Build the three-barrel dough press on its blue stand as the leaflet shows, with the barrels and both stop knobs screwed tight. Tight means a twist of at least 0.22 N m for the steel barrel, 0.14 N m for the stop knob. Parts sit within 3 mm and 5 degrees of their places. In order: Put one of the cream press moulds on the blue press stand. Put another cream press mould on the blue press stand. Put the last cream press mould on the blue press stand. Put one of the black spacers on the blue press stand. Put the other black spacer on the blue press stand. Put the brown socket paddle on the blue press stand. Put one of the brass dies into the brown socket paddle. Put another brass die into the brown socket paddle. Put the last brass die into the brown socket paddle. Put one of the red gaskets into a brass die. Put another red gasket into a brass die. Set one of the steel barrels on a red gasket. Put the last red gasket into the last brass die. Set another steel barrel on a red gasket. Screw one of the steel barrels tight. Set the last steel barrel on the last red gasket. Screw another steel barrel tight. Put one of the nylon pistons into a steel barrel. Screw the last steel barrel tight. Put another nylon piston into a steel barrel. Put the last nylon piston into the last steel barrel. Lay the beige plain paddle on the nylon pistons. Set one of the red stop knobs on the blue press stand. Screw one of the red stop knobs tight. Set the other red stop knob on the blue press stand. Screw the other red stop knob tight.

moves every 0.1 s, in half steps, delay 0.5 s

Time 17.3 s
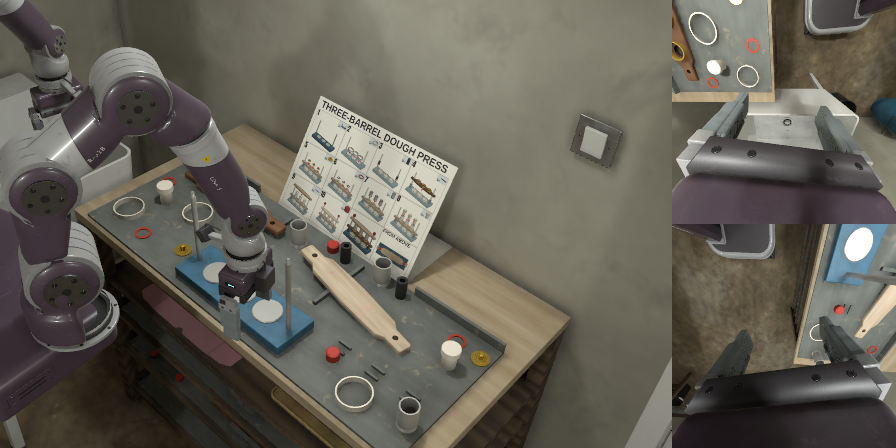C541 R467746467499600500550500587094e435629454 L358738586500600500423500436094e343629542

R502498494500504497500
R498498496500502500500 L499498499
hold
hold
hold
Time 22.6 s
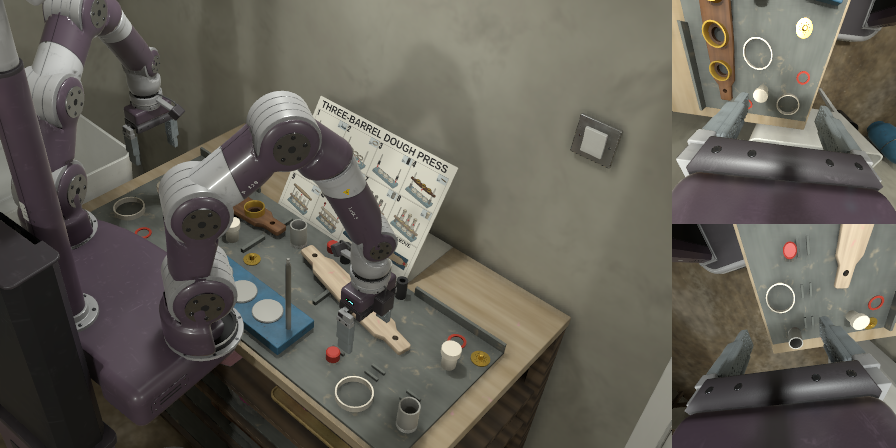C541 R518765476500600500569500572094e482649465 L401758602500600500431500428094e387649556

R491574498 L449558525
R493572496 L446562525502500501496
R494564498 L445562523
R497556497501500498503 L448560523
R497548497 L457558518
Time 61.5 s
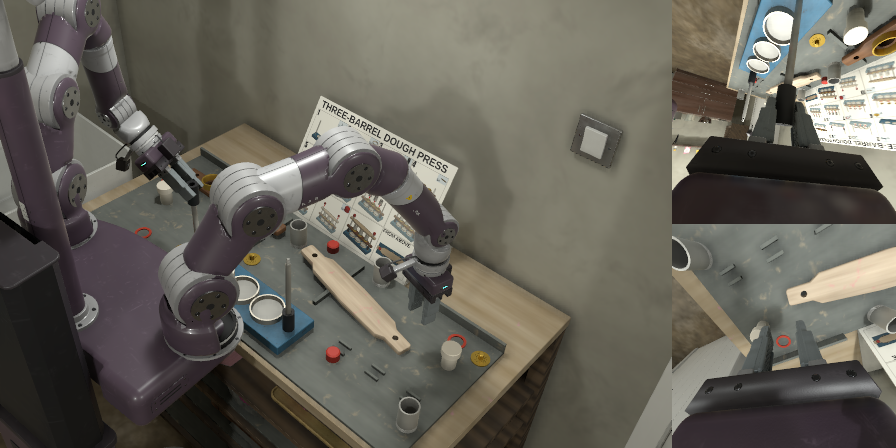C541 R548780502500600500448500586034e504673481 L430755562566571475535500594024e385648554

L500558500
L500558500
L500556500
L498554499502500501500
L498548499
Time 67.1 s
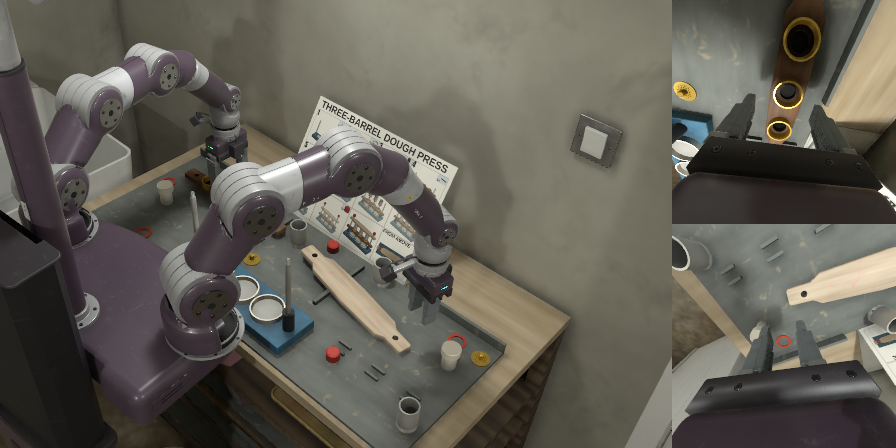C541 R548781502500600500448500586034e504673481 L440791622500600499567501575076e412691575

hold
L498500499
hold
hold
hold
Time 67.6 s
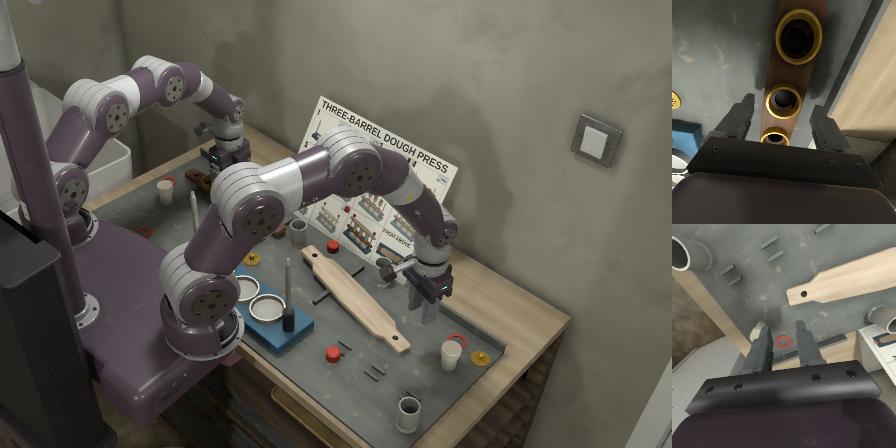C541 R548781502500600500448500586034e504673481 L441798623500600500567500574078e413696576

hold
L498502499
L498506499
L498512499498500499500
L498518499
L498522499498502499500
L498526499498502499500
L498524499500502497500
L500522497500502497500
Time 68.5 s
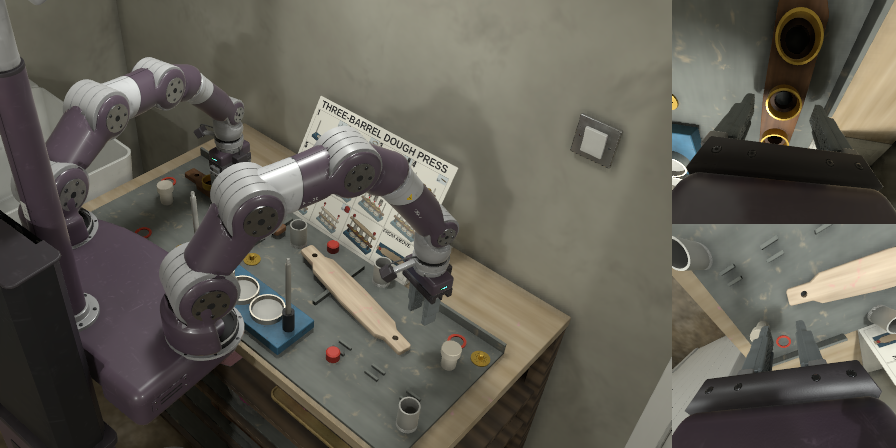C541 R548781502500600500448500586034e504673481 L441800623500600500567500574078e413698577

L500516497
L498512499498500499500
L498508499
L498504499
hold
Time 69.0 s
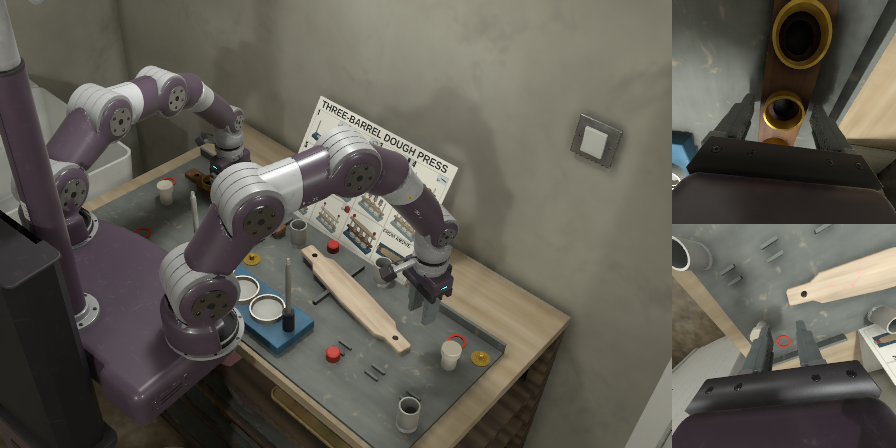C541 R548781502500600500448500586034e504673481 L441806623502600498568500573078e413704578

hold
L498498499500500500477
hold
hold
hold
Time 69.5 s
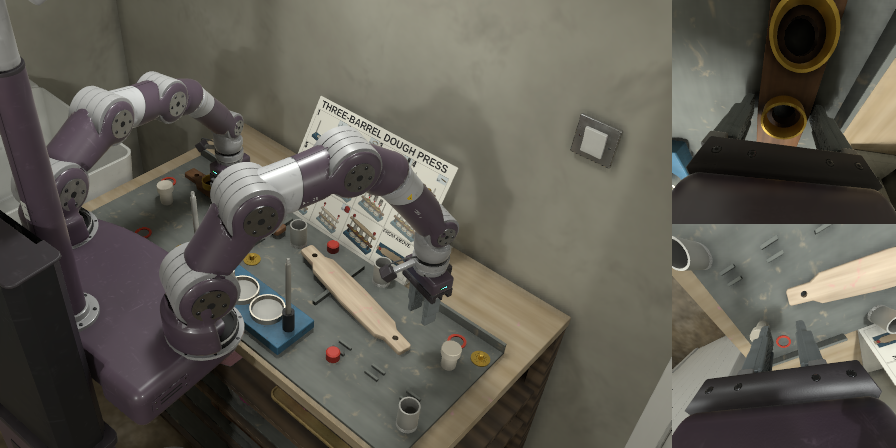C541 R548781502500600500448500586034e504673481 L442809622502600497568501573078e413706579

hold
L498498499501500498495
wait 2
L498494499
L498486499
L497474500500500500500
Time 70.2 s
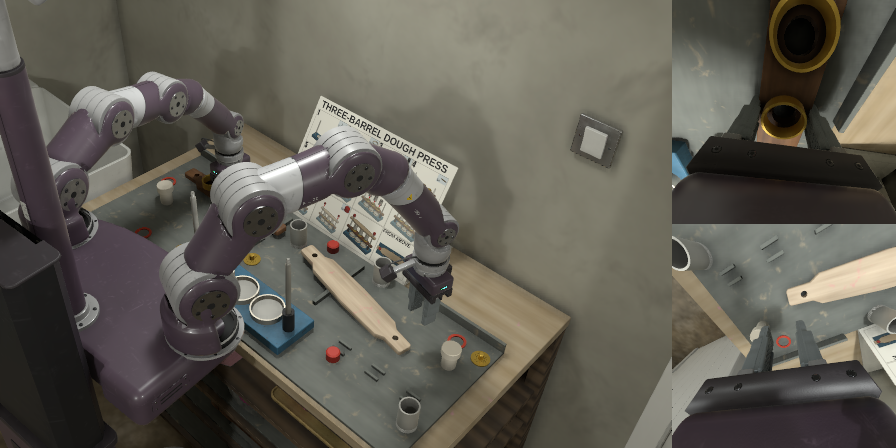C541 R548781502500600500448500586034e504673481 L442809622502600497568500573060e413706578

L498464499
L500450494
L499442489
L502434480
L504428471
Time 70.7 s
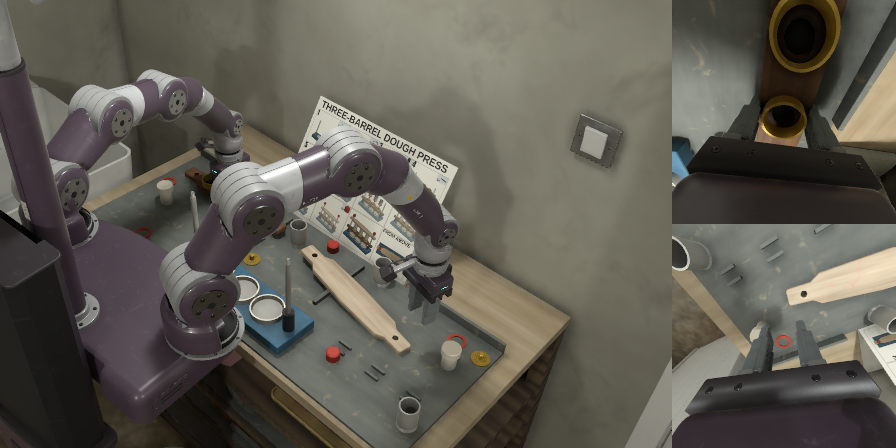C541 R548781503500600500448500586034e504673481 L442808622503600498568500573060e413705578

L506424463500500503500
L507422456
L508422454
L510424453499502502500
L510424453500502503500
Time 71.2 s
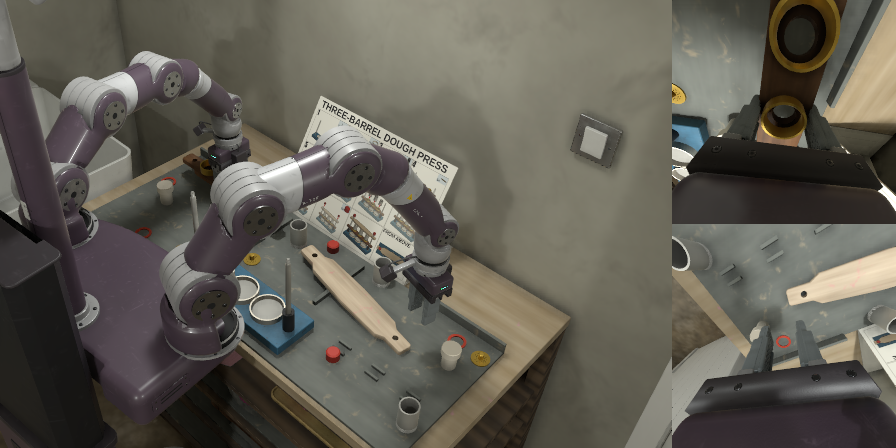C541 R548781502500600500448500586034e504673481 L442792619503600498568500573060e412690574

L510424450
L512430447
L516438442499500502500
L518448434
L522456429500500500500
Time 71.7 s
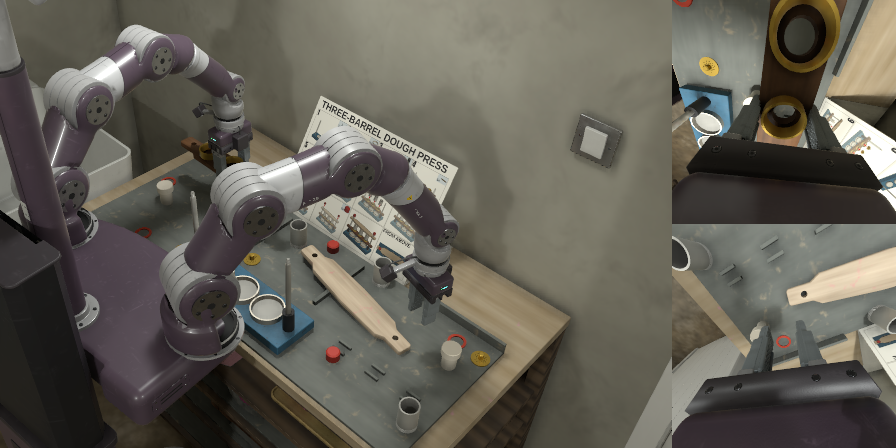C541 R548781502500600500448500586034e504673481 L445774608501600499569500573060e412675565

L525462426
L526464422
L526466422
L526466422
L522470423
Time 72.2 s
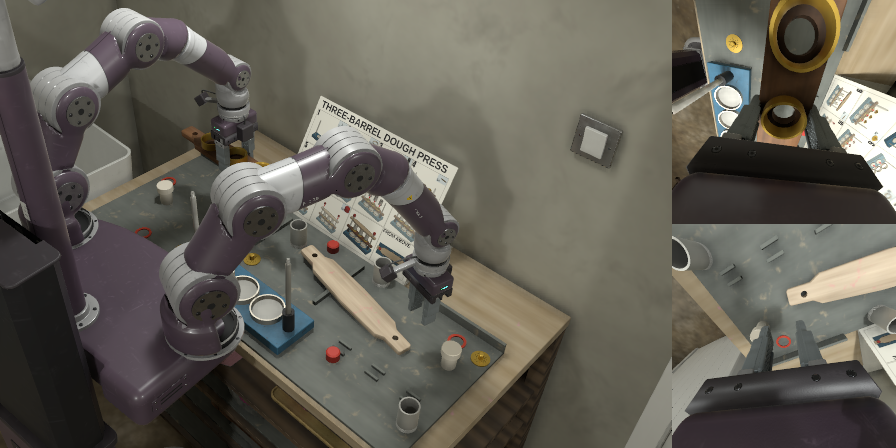C541 R548781502500600500448500586034e504673481 L449758593500600500568500573060e410661553

L515478423
L505488425
L498494426
L494498431
L493500435
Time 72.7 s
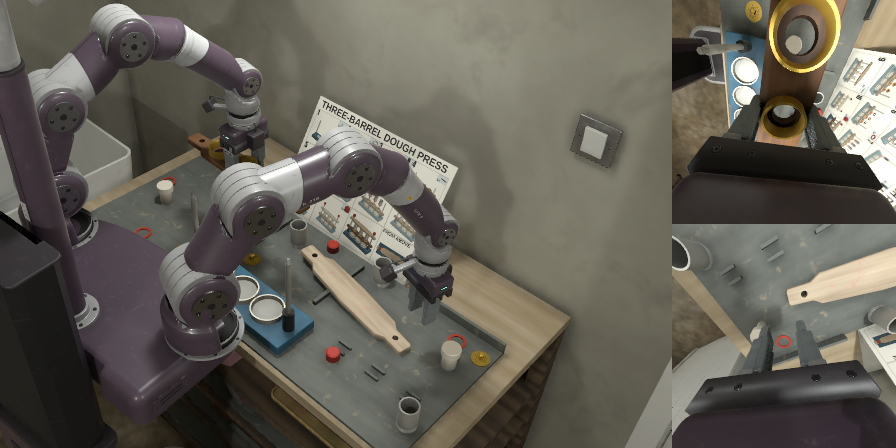C541 R548781502500600500448500586034e504673481 L457749570500600500568500573060e410652537

L492500442
L490502448
L490502454
L492502461
L492504469
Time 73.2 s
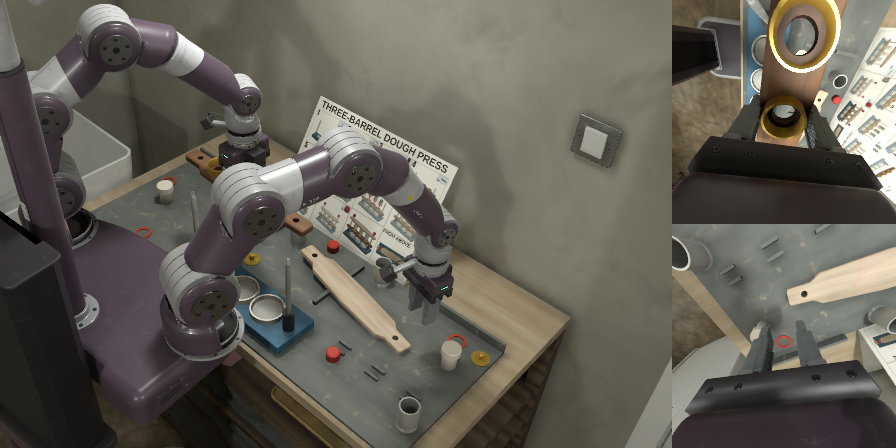C541 R548781502500600500448500586034e504673481 L458748553500600500568500573060e407649529

L493506478
L493508486
L492510493
L493508496
L494504498
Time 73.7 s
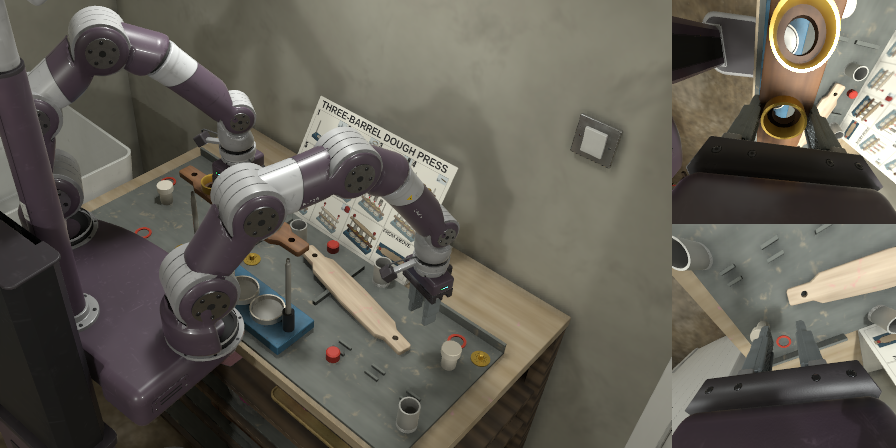C541 R548781502500600500448500586034e504673481 L456749540500600500568500573060e405648524

hold
L496498499
hold
hold
hold
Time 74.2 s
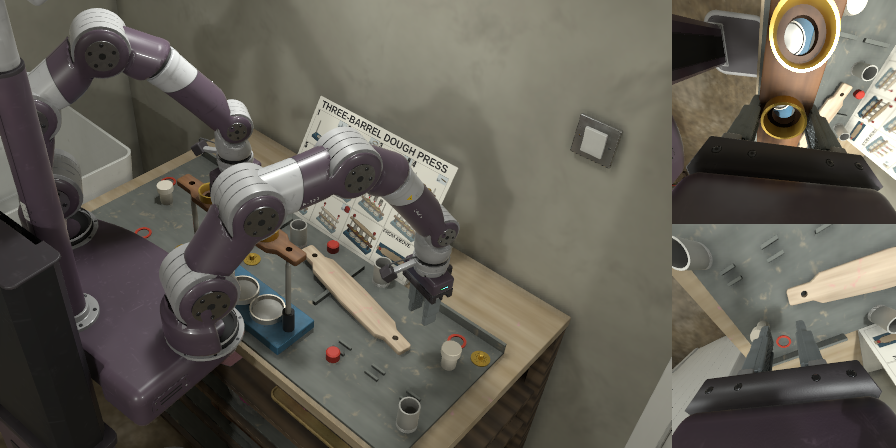C541 R548781502500600500448500586034e504673481 L455752538500600500568501573060e406648523

L496498499
L496502499
L498506499
L498508499
L497508500
L497510500
L496514499
L496518499
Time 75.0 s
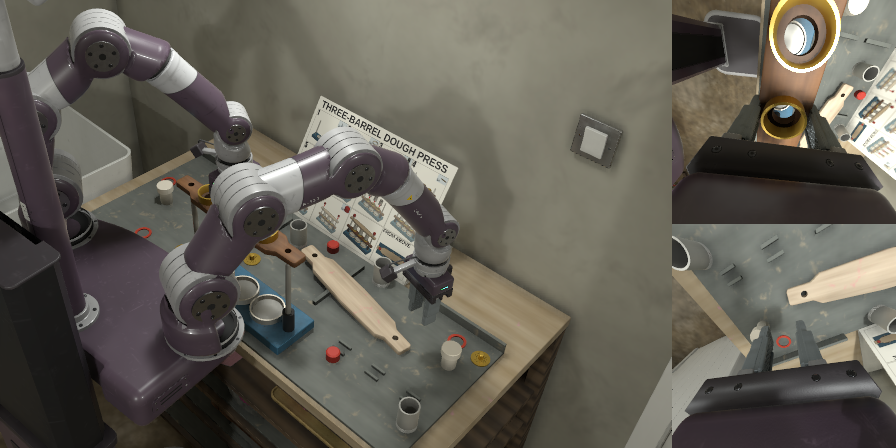C541 R548781502500600500448500586034e504673481 L455753538500600500568501573060e406648523

L496520499
L497520500
L498522499
L496526499
L497530500
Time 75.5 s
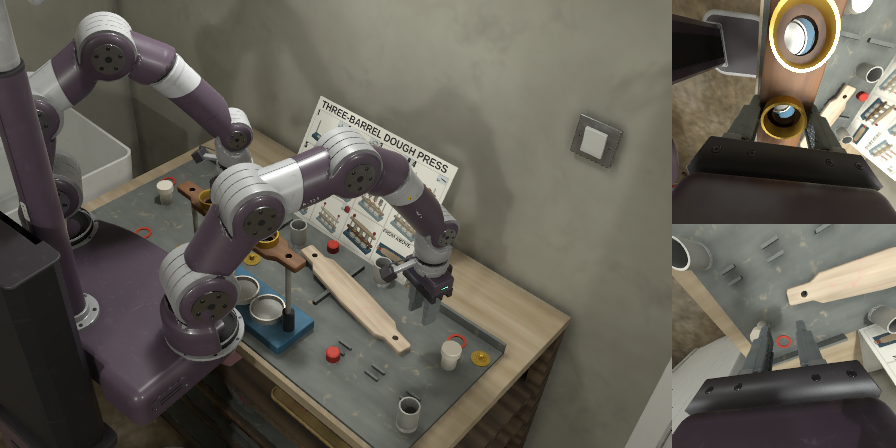C541 R548781502500600500448500586034e504673481 L455757537500600500568501573060e409650524

L497532500
L498534499
L498536499
L496538499
L496540499
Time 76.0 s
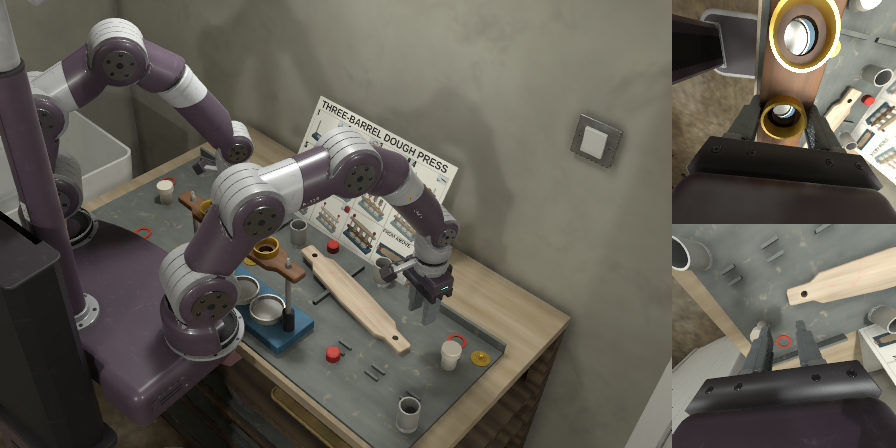C541 R548781502500600500448500586034e504673481 L455764537500600500569501573060e412653525

L497538500
L497536500
L497534500
L497530500
L497526500
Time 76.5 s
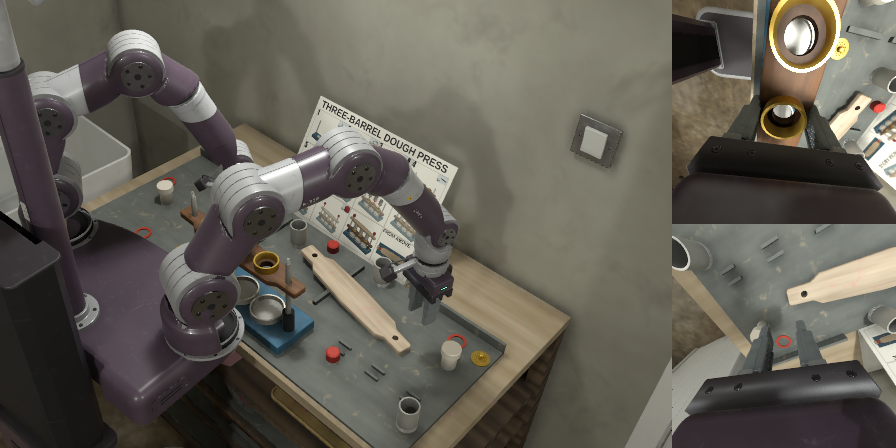C541 R548781502500600500448500586034e504673481 L455776537500600500569501573060e419661527

L497520500
L497516500
L496512499
L497510500
L498506499
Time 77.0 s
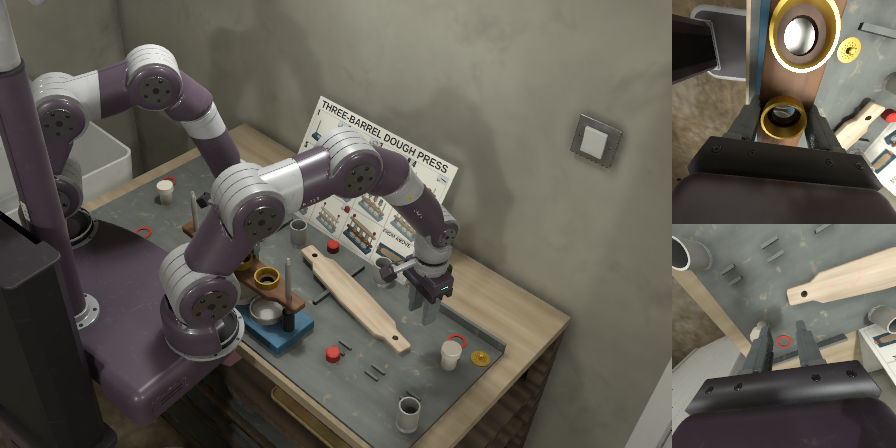C541 R548781502500600500448500586034e504673481 L455785537500600500568501573060e424666528

L496504499500502500514
hold
L497498500500500500500
hold
hold
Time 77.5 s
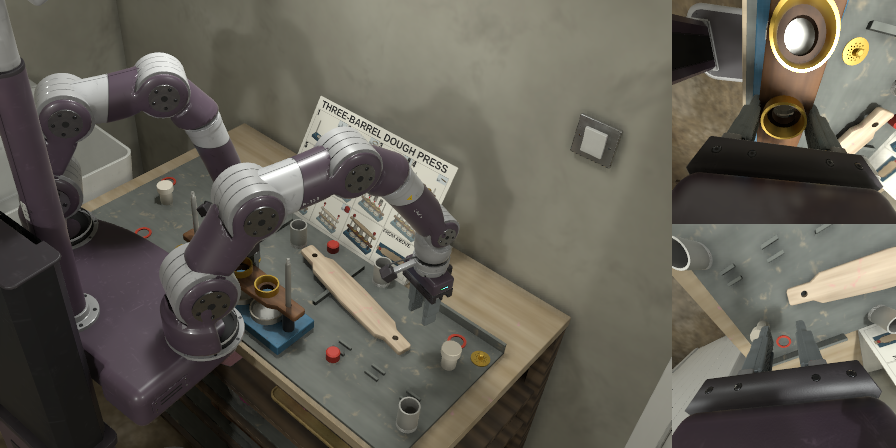C541 R548781502500600500448500586034e504673481 L455791538500600500568501573060e426670529

hold
R501498498 L496492499
R506500500500502500503 L496482499
R513502498500506500500 L499466502
R520504496500508500494 L500456506500500500496
R531504495500510500500 L507454519
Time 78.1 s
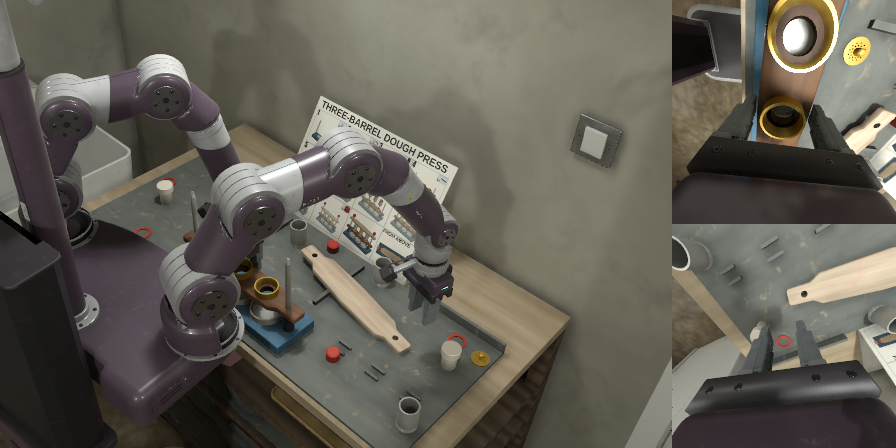C541 R548781502500600500448500586034e504673481 L455791537500600500569501572074e427671529

R538506493500512500500 L516458536500500500491
R545510494501514498500 L526472555
R552512495500516497495 L532488573500500500491
R558514492498520499500 L529498582
R559516493500520500500 L522500581500500500494
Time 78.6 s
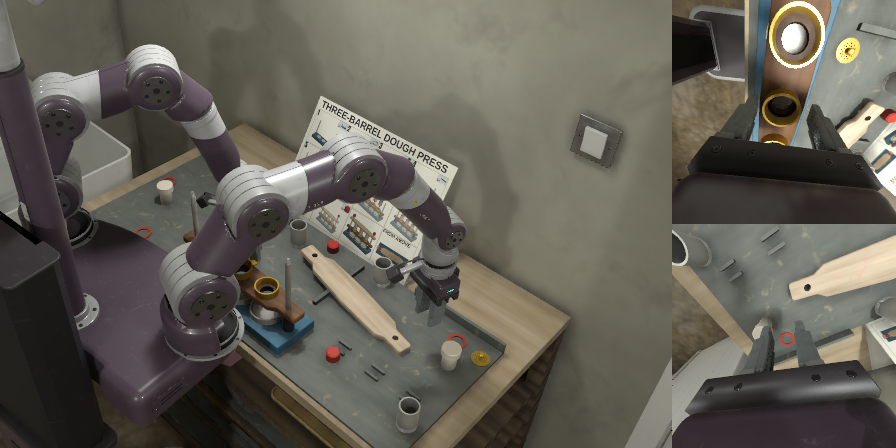C541 R552782502499600500452500588031e507675481 L455784539500600500569500572070e423666528

R559516493501520498500 L499502574
R555516492500518497496 L472506568503500500495
R543522493500514497500 L447506563
R534528495500510497500e524554500 L432508560503500500494e484500518
R523534499501506498500 L426506557
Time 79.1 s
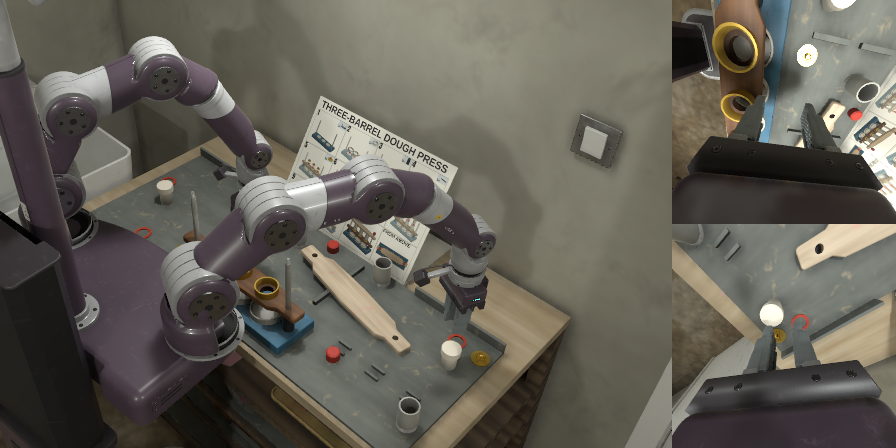C541 R567785500499600499466500594026e514685480 L463779556500600499569501572045e424666536

R514536499501504498500 L424506559500500500495
R507534501e509534502 L423508557e479502521
R504530501 L424510556502500501495
R500526500 L424510553
R500520500 L425512546
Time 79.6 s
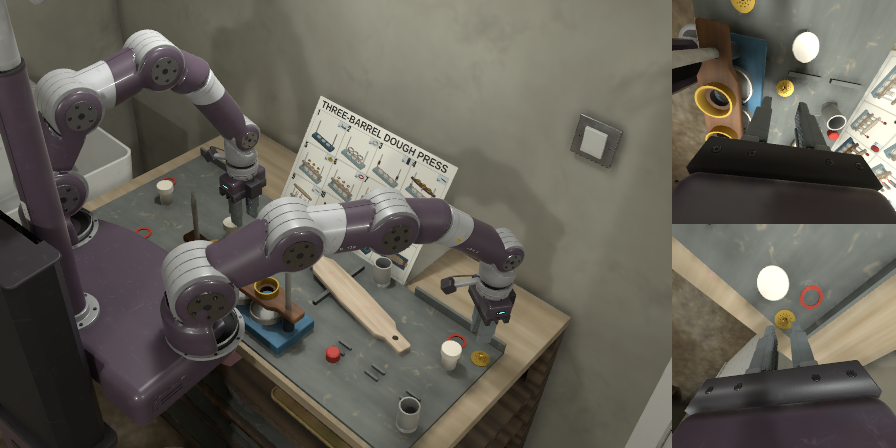C541 R580793499499600500480500598022e523703479 L450781576500600500569500572035e418668549

R500510500 L431516524
R500506500 L438520498
L447522472
L458524457500500500503
L467528455
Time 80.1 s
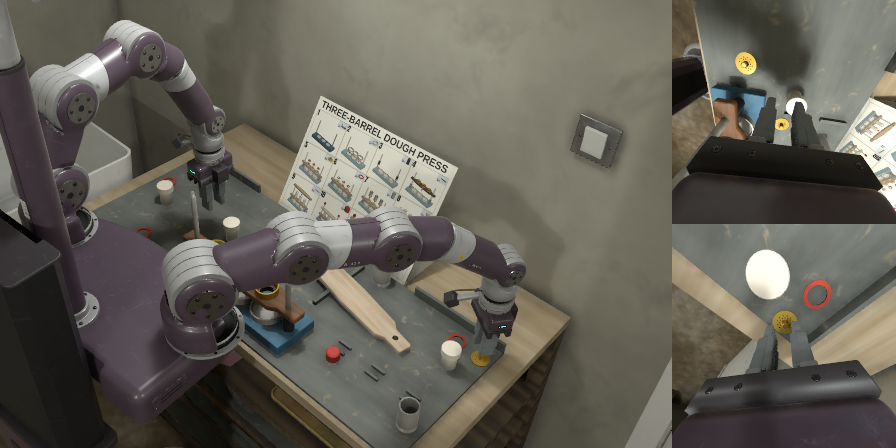C541 R582801499499600500480500598022e524710479 L432783589500600499569501572025e409668557

L475530462502500501494
L481530470
L486530474500500500500
L492530482
L496530489
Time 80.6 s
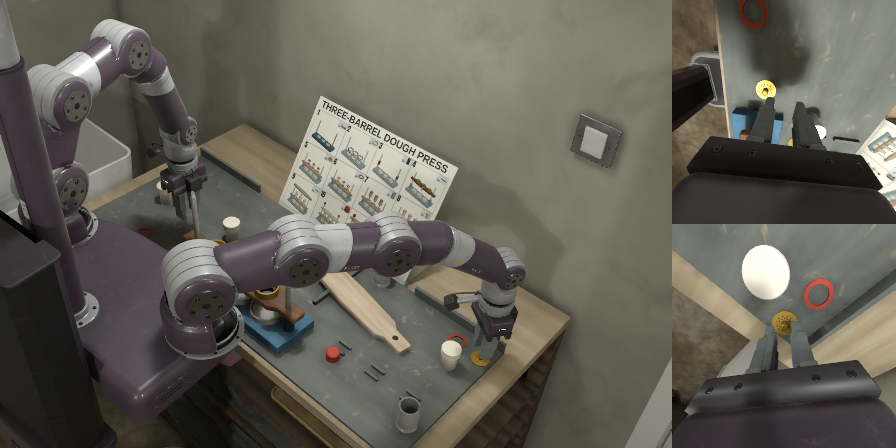C541 R582803499499600500480500598022e524713479 L419789585500600499569500572028e403669559

L500524494
L498520496
L500514497
R496496499 L498508499
L498502499
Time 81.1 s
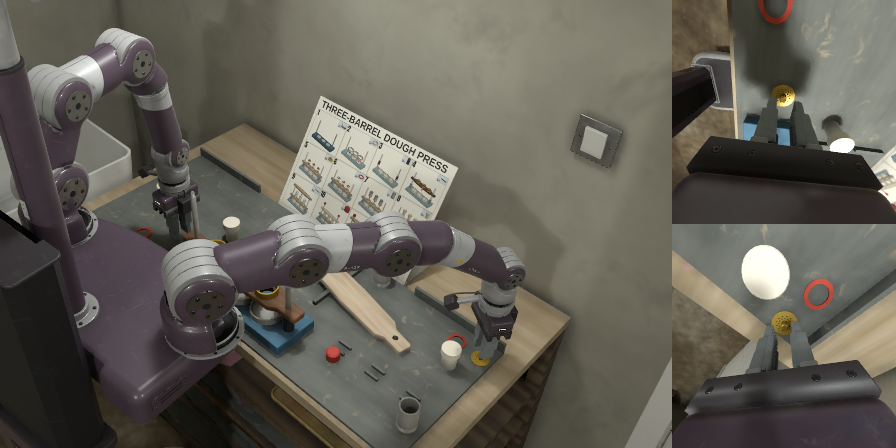C541 R582803499499600500480500598022e524713479 L415798578500600500569500572022e404674560

hold
hold
hold
R497502500 L497502500
R497506500 L497508500
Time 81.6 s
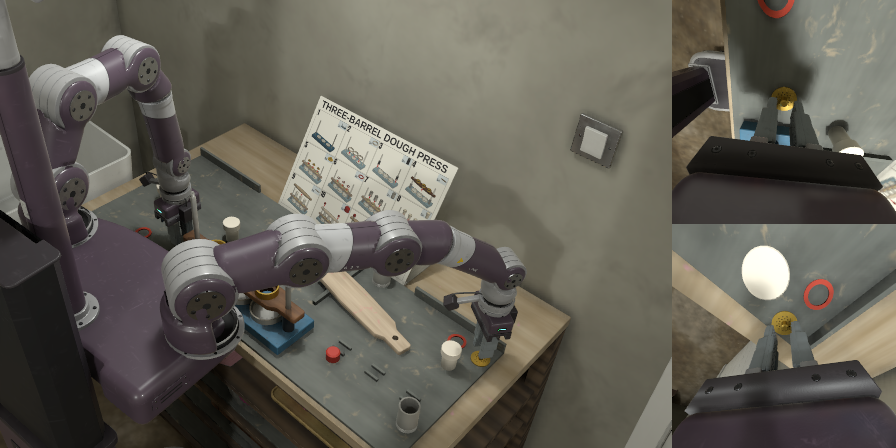C541 R582803499499600500480500598022e524712479 L416803577500600500569500572022e405678561

R497510500 L498512499
R497514500 L498516499
R499514502 L497516500501500498500
R499510502498500499500 L497512500
R497506500 L498506499
L498502499
hold
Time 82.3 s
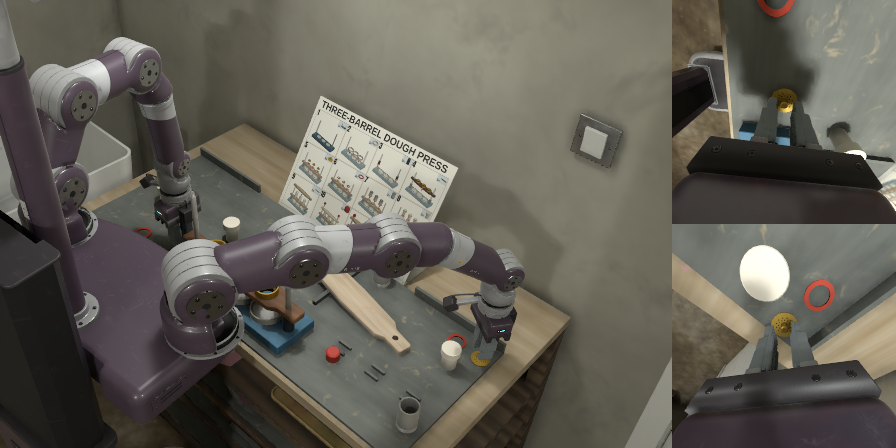C541 R582804499499600500480500598022e524714480 L416804577499600500569501572022e406680562

R498498499 L497500500
R497498500501500498486 L497500500500500500487
hold
R497496500500500500500
hold
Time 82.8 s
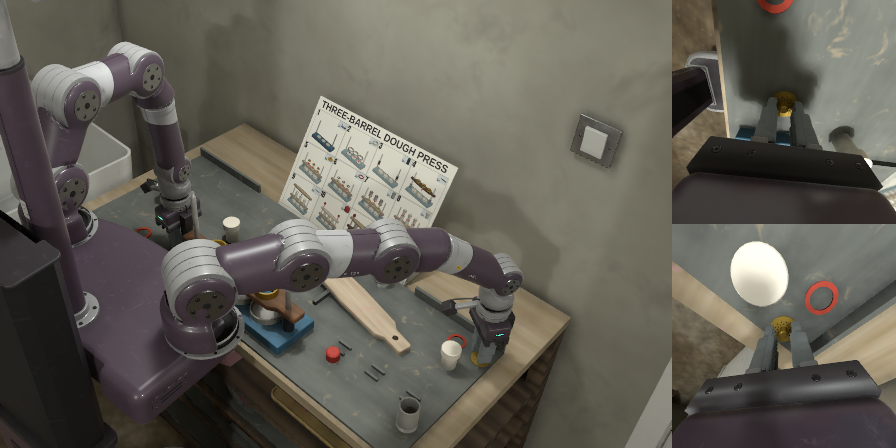C541 R582808499500600499480501598022e524717480 L416807577500600500569500572022e407682563

hold
L498498499500500500497
hold
hold
L497490500
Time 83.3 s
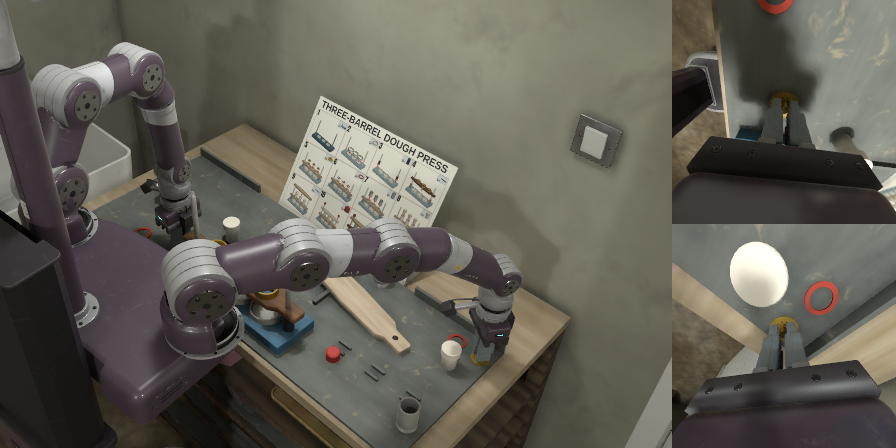C541 R582808499500600500480500598010e524717480 L416808577500600500569500572010e407682563

L496480502
L496464502
L496448505
L501436517e480454477
L509432529
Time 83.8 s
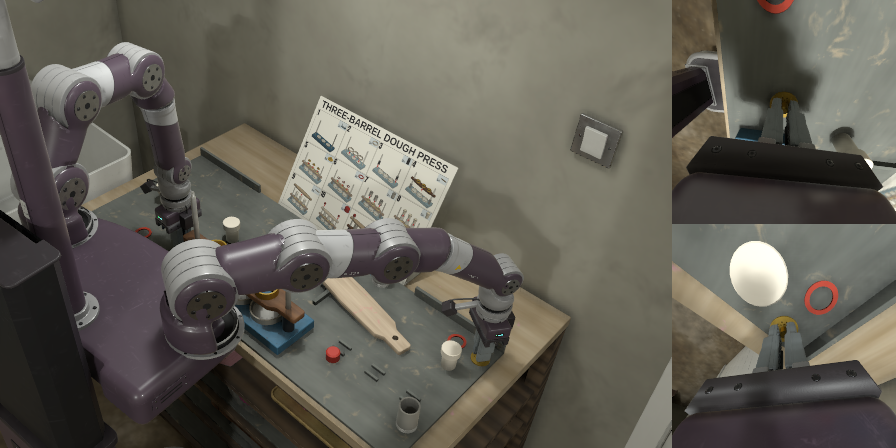C541 R582808499500600500480500598010e524717480 L416808577500600500569500572010e407682563

L519434546
L526436558
L529440560498498499500
L533446553500496500500
L539458529500488500500
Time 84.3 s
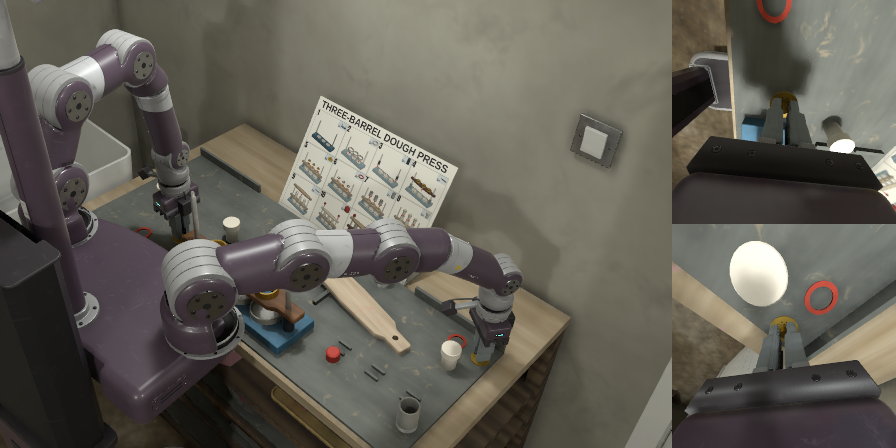C541 R582808499500600500480500598010e524717480 L416796579500600501569500572010e403673559

L546468503500480500500
L550480477500472500500
L553488461500466500500
L555492455501464498500
L555494453500464497500
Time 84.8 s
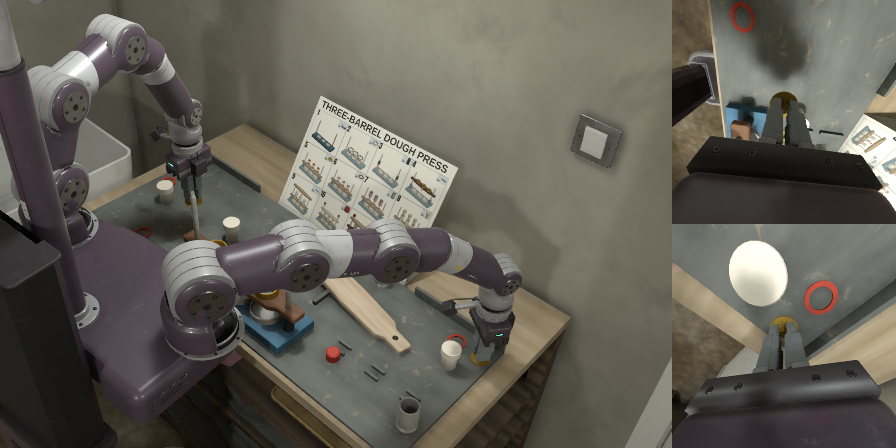C541 R582808500500600500480500598010e524717480 L423780593500600500568500573010e402666558

L555494453498464499500
L555494453498464499500
L556494451498464499500
L556494451498464499500
L554494451498464499500
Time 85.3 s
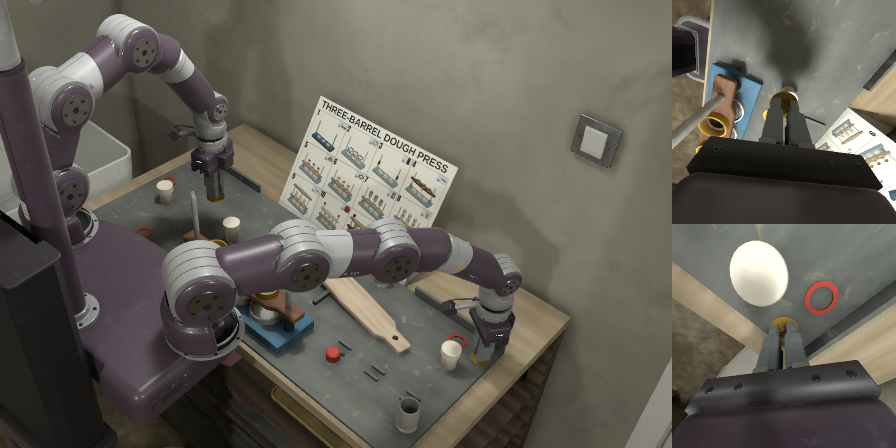C541 R582808499500600500480500598010e524717480 L439775586500600501543499590010e410664551

L549494453498464499500
L538496451498464499500
L522498448500464497500
L504500445500464497500
L488500444498466499500
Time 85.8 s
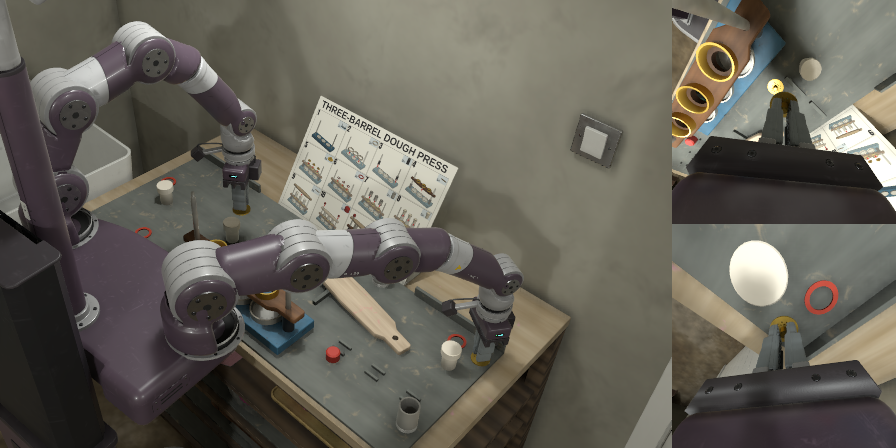C541 R582808499500600500480500598010e524717480 L454773574499600500513500599010e417664546

L480500447500470500500
L478500449500472500500
L480500453498474499500
L482502457497476500500
L485502463499478502500
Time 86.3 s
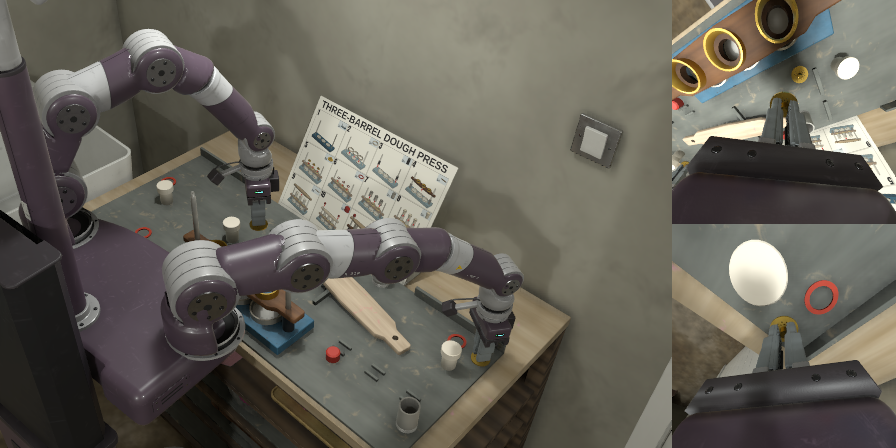C541 R582808499500600500480500598010e524717480 L462773559500600500476500597010e421663537

L485504466500482500500
L485506468498486499500
L487506475498488499500
L489508479500490500500
L492510482499492502500
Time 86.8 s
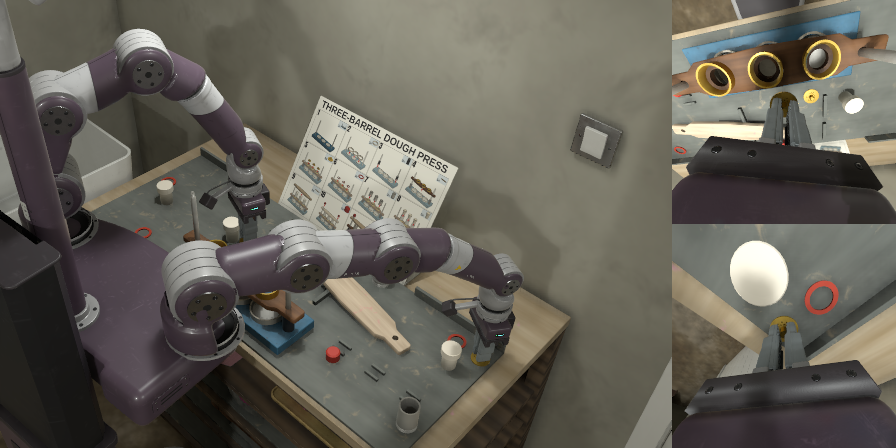C541 R582808499500600500480500598010e524717480 L458774546500600500452500588010e419660530

L495512488
L497512492
L497510495
L495506496
L497502497
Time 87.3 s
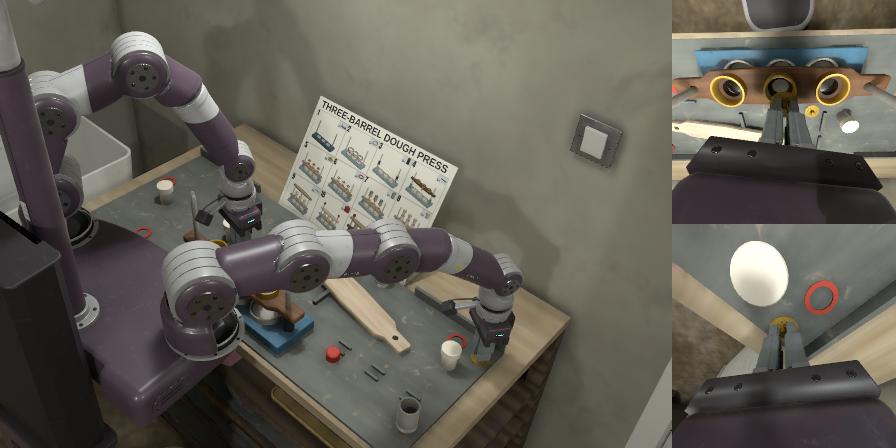C541 R582808499500600500480500598010e524717480 L455776540500600501442500582010e418660527

hold
hold
hold
L496500499
L496504499
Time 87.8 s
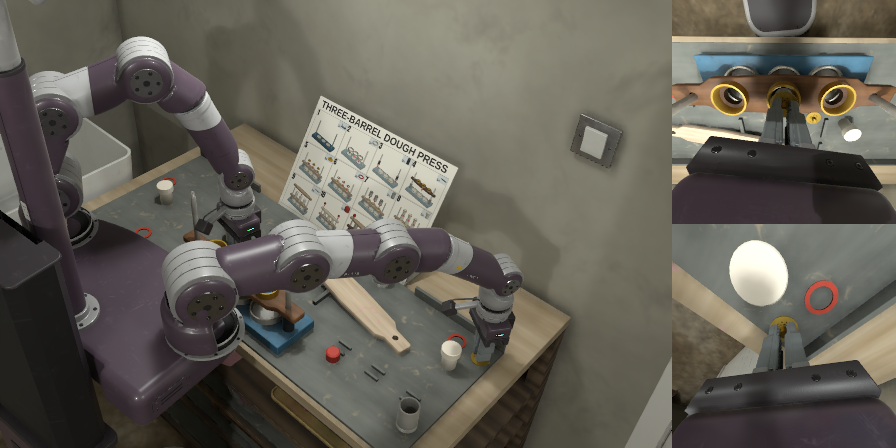C541 R582808499500600500480500598010e524717480 L455779537500600500441500581010e420662527

L496508499
L496510499
L496512499
L497512500
L497510500
L497506500
L498504499
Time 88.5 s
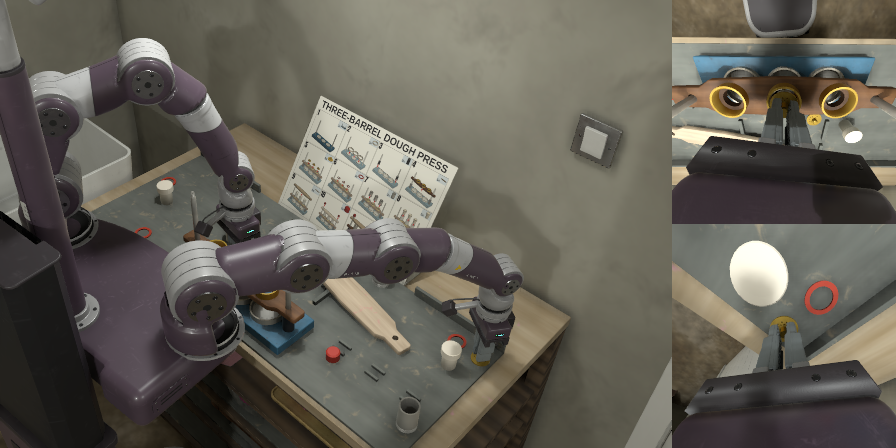C541 R582808499500600500480500598010e524717480 L455780537500600500441500581010e421663527

L498502499501500498503
hold
hold
hold
hold
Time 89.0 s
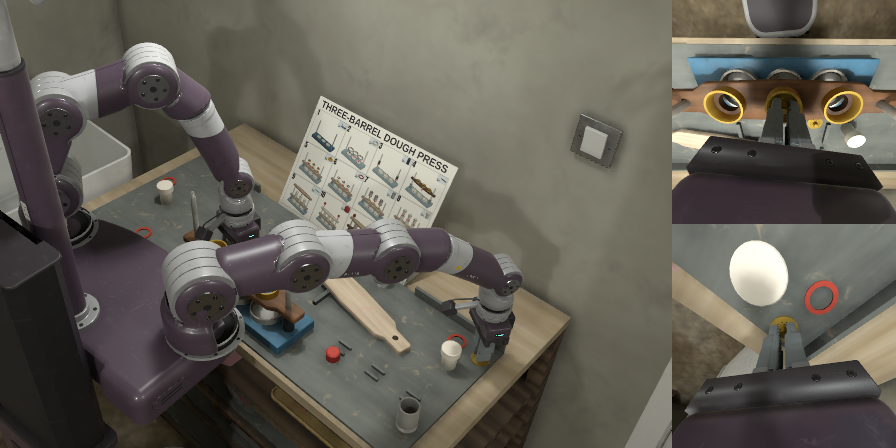C541 R582808499500600500480500598010e524717480 L455784537499600500441500581010e422665528

hold
R496490499 L497492500
R496478499 L497482500
R496462499 L497470500500498500500
R493448499 L499462504500494500504
R490432499 L500470516500486500500
R484420500500502500500 L502482525500476500500
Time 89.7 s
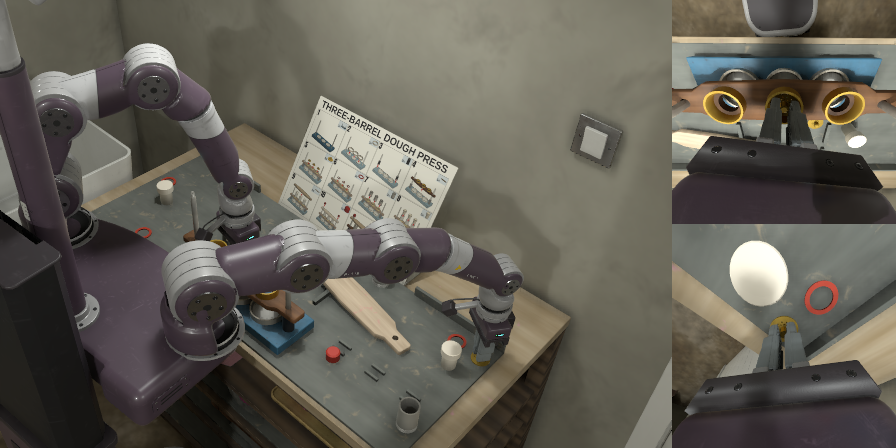C541 R582808499500600500480500598010e524717480 L455784537500600500441500581013e422665527

R465424504500508500500 L505492531500470500500
R445434508499516502500 L505498534500466500500
R430442510499520502500 L505500534500466500500
R421446511500522503500 L507500535500464500504
R417448510500522503500 L507498535501464498500
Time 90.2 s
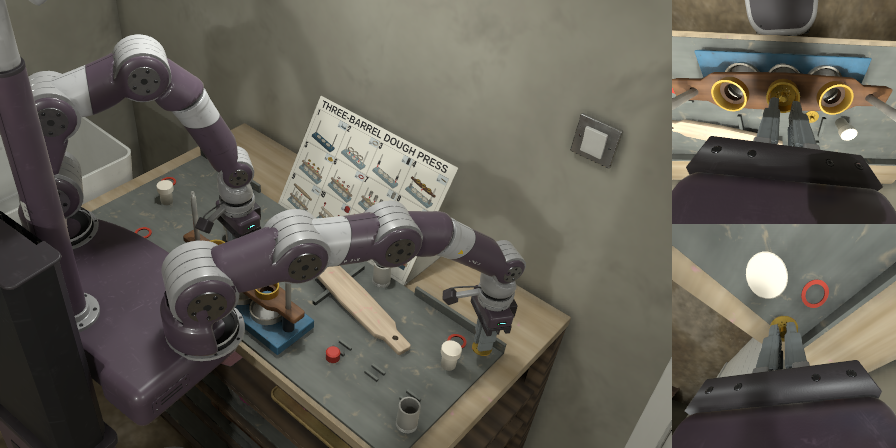C541 R581797499500600500480500598010e524705480 L455777539500600500436500577017e419661527

R417448510500524503500 L505498534501466498500
R417448510500524503500 L505498537501466498500
R417448510499524502500 L507500535500464500500
R417450512499524502500 L507500535500464500500
R417450512500522503500 L505500537501466498500
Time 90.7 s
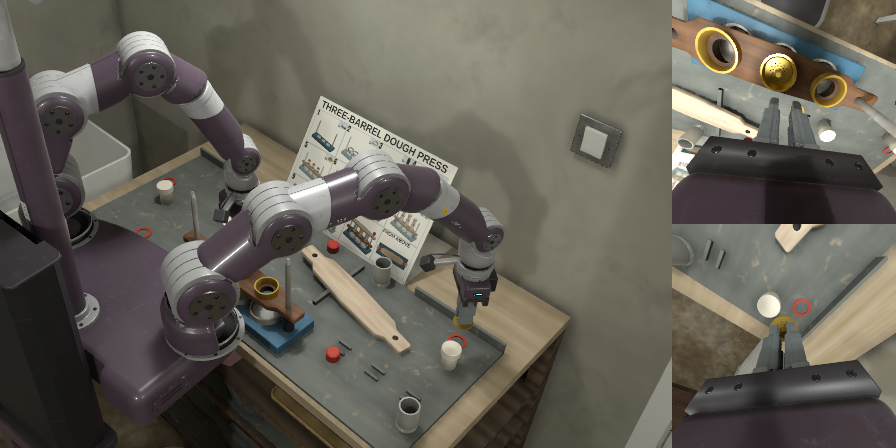C541 R567780501501600500494500600010e515681481 L457776548500600500416500554019e420662532

R419448511500522503500 L505498537501466498500
R419448511500524503500 L504500532501466498500
R419450511500524503500 L500508527501464498500
R417454512500522503500 L497516519502464501500
R415462518499522502500 L495522514502466501500
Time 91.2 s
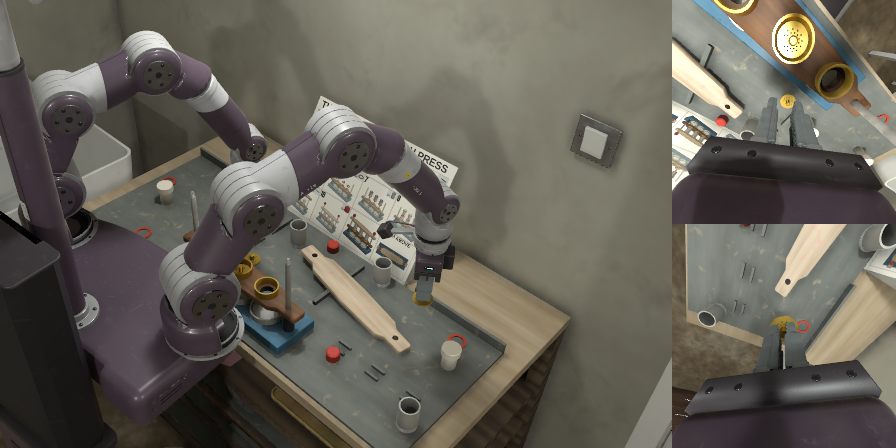C541 R545767504501600500516500599010e500662481 L459776557500600499403500523021e421664538

R414472523499520502500 L494524510501466498500
R412480524502518501500 L491526508501466498500
R409482524502518501500 L491526508500466500500
R408484526500520503500 L492524509500466500500
R410484527500520503500 L492524509501468498500
